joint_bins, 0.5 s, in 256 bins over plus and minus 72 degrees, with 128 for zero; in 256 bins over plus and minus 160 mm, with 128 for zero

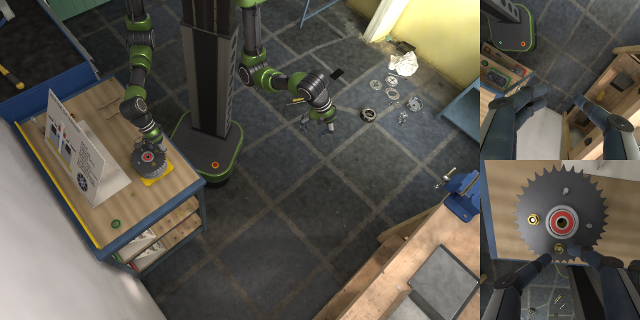R joints -22 5 90 30 -71 127, 487 -4 984, -2 -3 -100, -32 -95 4, 65, tips 0 -21 145, 12 20 147, -12 102 129. L joints 53 8 125 -22 -97 -155, 307 584 1199, 0 0 -100, 4 100 0, 40, tips 0 29 145, 12 -28 147, -12 -28 146. Torso joints 845. Base. Camera 1005 461 2176, -44 -9 -89, -33 94 7

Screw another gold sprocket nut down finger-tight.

128 128 124 129 131 126 130 128 128 128 128 128 128 128 128 128 128 128 128 128 128 128 81 128 128 128 128 128 128 128 128 128 128 128 128 128
